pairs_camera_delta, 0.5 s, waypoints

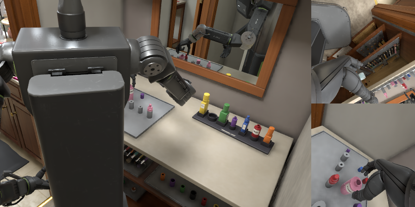R -136 -112 1379, -8 83 56, -62 -48 63, 53, tips 13 7 105, 20 72 105, 5 72 106, -8 34 55, -18 33 50. L -391 253 1018, 54 -61 58, -15 -75 -65, 81, tips 13 10 103, 18 -89 104, 3 -90 105, -11 -90 102, -24 -88 86. Base. Camera 1621, 8 -83 -56

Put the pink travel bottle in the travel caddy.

R: position x=+0 y=+7 z=+6 rotation rx=+0.1 ry=+0.0 rz=+0.1 grip=+2 thumb thumb_x=+0 thumb_y=-1 thumb_z=+0 index index_x=+0 index_y=+1 index_z=+0 middle middle_x=+0 middle_y=+1 middle_z=+0 ring ring_x=+0 ring_y=+0 ring_z=+0 little little_x=+0 little_y=+0 little_z=+0 | L: position x=+0 y=+0 z=+0 index index_x=+0 index_y=+0 index_z=+0 | base forward=+0 left=+0 turn_left=+0.0
